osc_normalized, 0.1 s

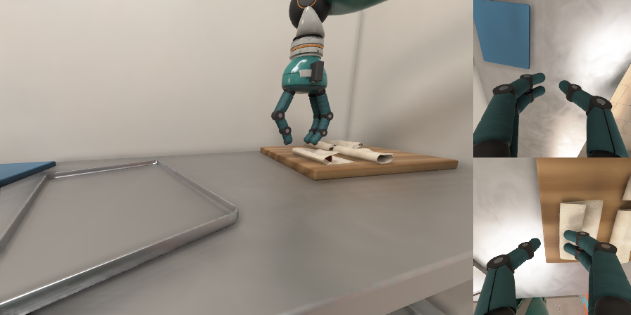R 510 -273 918, 0 0 -100, -7 -100 0, 36, tips 0 -27 146, 12 26 147, -12 26 147. L 442 367 982, 17 1 -99, -98 -6 -17, 21, tips 0 20 145, 12 -19 146, -12 -19 146. Base. Head -18 12. Camera 183 -29 955, 93 -30 -21, -31 -95 0

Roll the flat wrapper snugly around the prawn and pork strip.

[0.000, 0.000, -0.006, 0.000, 0.000, 0.000, 0.42, 0.000, 0.000, 0.000, 0.000, 0.000, 0.000, 0.000, 0.000, 0.000, 0.000, 0.000, 0.000, 0.000, 0.000, 0.000, 0.66, 0.000, 0.000, 0.000, 0.000, 0.000, 0.000, 0.000, 0.000, 0.000, 0.000, 0.000, 0.000, 0.000, 0.000]
